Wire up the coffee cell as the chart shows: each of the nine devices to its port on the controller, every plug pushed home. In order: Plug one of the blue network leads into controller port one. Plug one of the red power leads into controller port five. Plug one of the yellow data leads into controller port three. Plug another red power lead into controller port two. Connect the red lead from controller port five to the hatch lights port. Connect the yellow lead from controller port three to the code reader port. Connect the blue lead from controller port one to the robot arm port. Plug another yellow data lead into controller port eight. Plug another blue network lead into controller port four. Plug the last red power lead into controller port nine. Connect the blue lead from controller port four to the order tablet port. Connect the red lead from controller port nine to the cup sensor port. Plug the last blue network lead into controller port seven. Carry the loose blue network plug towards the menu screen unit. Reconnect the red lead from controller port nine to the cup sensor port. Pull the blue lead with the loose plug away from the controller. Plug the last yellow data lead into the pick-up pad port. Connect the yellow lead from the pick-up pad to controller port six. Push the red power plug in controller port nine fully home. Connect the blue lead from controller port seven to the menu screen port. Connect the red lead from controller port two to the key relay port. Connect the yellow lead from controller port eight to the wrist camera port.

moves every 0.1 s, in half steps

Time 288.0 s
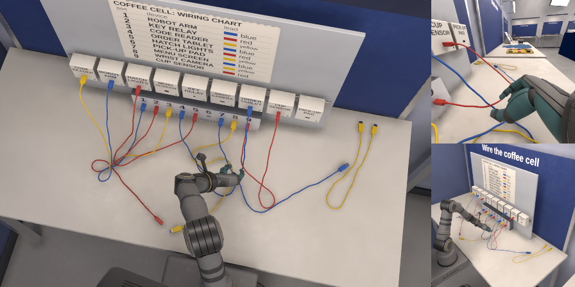C568 R517916392531568566591499458015t513520605i513559606m506537562e491828320

R632502470503530500500
R632502470501530498500
R630502472501530498500
R630502472501530498500
R632502473502530497500
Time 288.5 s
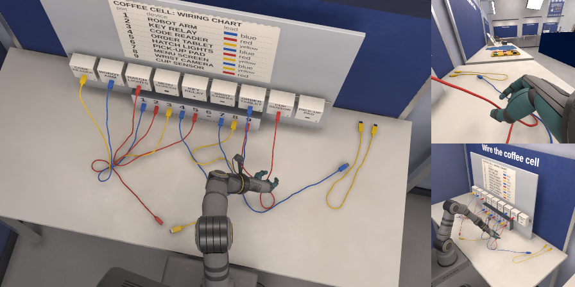C568 R545916386545567559579500439015t513520605i513559606m506537562e498828322

R633500471502530497500
R633500471502528497500
R632498473502528497500
R631500477501528498500
R626502493501528498500
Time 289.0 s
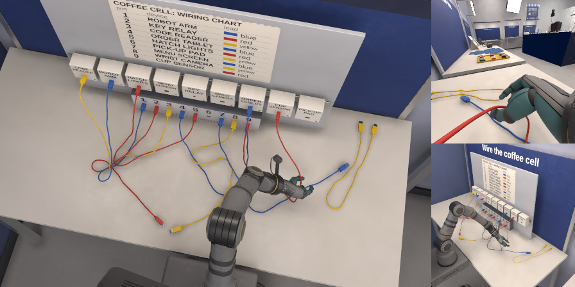C568 R574916380558565549565499424015t513520605i513559606m506537562e505832327

R617504522501524498500
R596516549501518498500
R568532570
R543544566
R525546547
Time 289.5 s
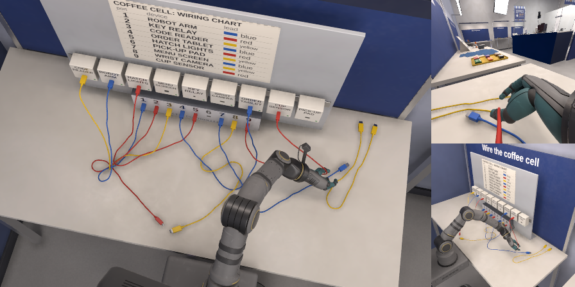C568 R593921389564565541554499416015t513520605i513559606m506537562e515845338

R513536525
R504522511t500499499
hold
hold
hold
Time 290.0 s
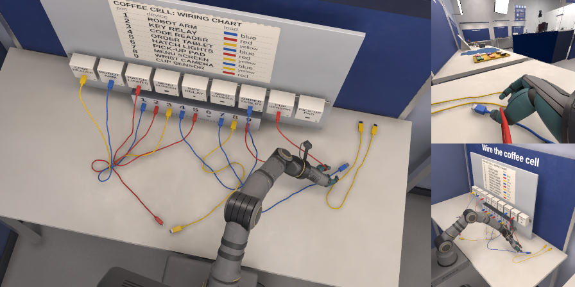C568 R595926392564564542555499416016t513519604i513559606m506537562e516850341

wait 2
R517504511t500501501
R533508523
R547518531502500501500
R550526533t500502500
R543534526
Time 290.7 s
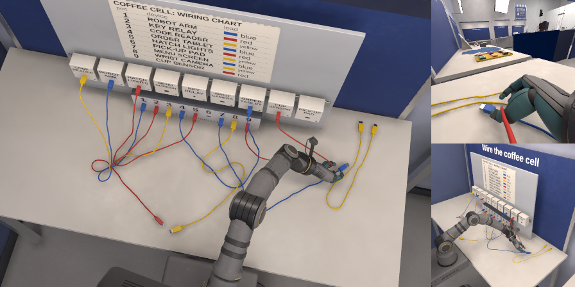C568 R601928397564565542555500416016t513519605i513559606m506537562e520856344

R529538518
R515532509
R508524503
R504514501
hold
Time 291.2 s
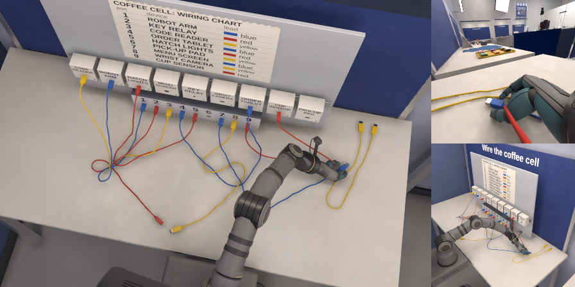C568 R605934399564564542555500416016t513520605i513559606m506537562e523863346

hold
hold
Rt500504500i500496500
Rt500506500i500494500
Ri500494500
Rt499505500i500493500
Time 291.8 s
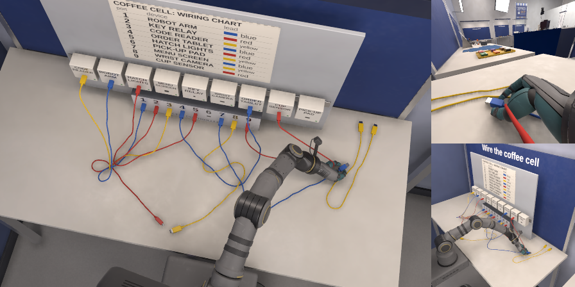C568 R605934399564564542555500416009t513524605i513554606m506537562e523863346

Rt500505500i501493500
Rt500506500i501493500
Rt500504499i501495499
Rt500511497i501488496m500500499
Rt501517495i503483494m500500497
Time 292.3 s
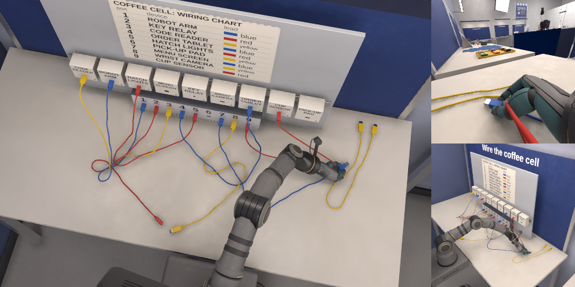C568 R605934399564564542555500416005t513525605i513549606m506537562e523863346

Rt501518494i503482493
Rm500500497
Rm500500497
hold
hold
R496478495m500500497e487480497
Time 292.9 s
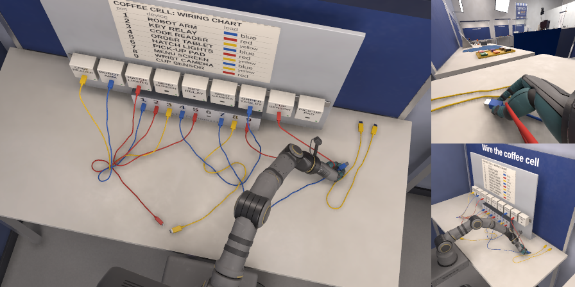C568 R605934399564564542555500416004t513526605i513548606m506537557e523863346

R490454487
R483426469t501516495i503485494
R477412452t501511497i502489496m500501498
R477406435i501490497
R477408425t501512497i500488496
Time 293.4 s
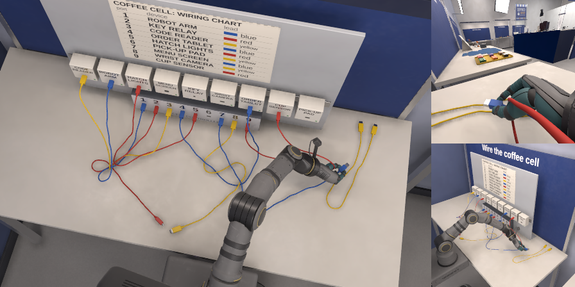C568 R601920392564564543555500417005t512526605i514549606m506538553e518849340

R479416416498500499500t501513496i501486495
R481424417t501515496i502485495
R484440432t502516495i503484494
R491456450t502517494i503483493
R495476471
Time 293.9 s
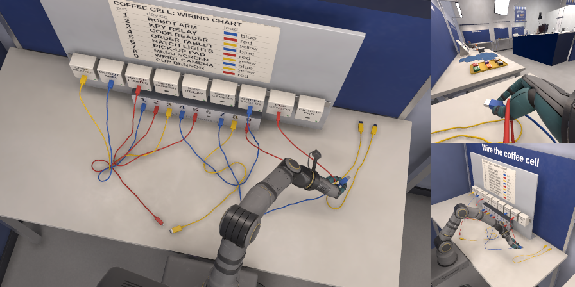C568 R597905377564564543556500417004t512526605i513548606m506538553e513833327

R498488486t502515495i503485494
Rt502511497i502489496
Rt501510498i501491497
Rm500500501
hold
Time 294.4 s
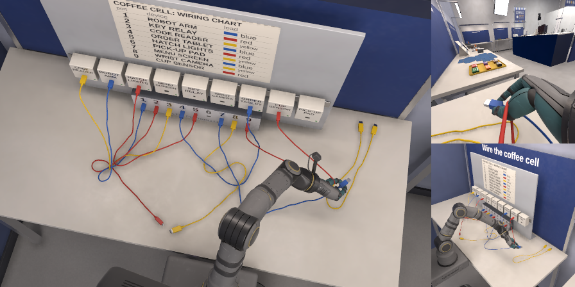C568 R597904375564564542555499417005t512525605i513548606m506538553e512831325

Rm500499501 B500502500
B500511500
B500525500
B500539500
B500550500
